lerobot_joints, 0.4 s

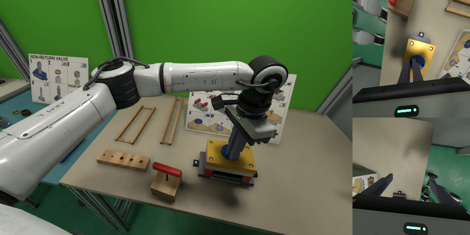R joints 113 56 -98 89 -77 101 -66, 480 -341 224, 0 0 -100, -99 -16 0, 128. L joints 92 5 -86 78 -89 95 -164, 468 -29 127, 0 0 -100, 83 55 0, 9. Torso joints 374. Base. Camera 149 32 503, 71 29 -64, 38 -93 0
{"right_j1.pos": 112.7, "right_j2.pos": 56.1, "right_j3.pos": -97.7, "right_j4.pos": 89.3, "right_j5.pos": -77.4, "right_j6.pos": 101.4, "right_j7.pos": -65.8, "right_grip.pos": 100, "left_j1.pos": 91.9, "left_j2.pos": 5.4, "left_j3.pos": -85.8, "left_j4.pos": 77.7, "left_j5.pos": -88.8, "left_j6.pos": 94.7, "left_j7.pos": -163.9, "left_grip.pos": 7, "t1.pos": 374.1, "forward.pos": 0.0, "left.pos": 0.0, "turn_left.pos": 0.0}

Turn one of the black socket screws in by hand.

{"right_j1.pos": 112.7, "right_j2.pos": 56.1, "right_j3.pos": -97.7, "right_j4.pos": 89.3, "right_j5.pos": -77.4, "right_j6.pos": 101.4, "right_j7.pos": -65.8, "right_grip.pos": 100, "left_j1.pos": 92.0, "left_j2.pos": 5.3, "left_j3.pos": -85.9, "left_j4.pos": 77.8, "left_j5.pos": -89.0, "left_j6.pos": 94.7, "left_j7.pos": -156.9, "left_grip.pos": 19, "t1.pos": 374.2, "forward.pos": 0.1, "left.pos": 0.0, "turn_left.pos": 0.0}
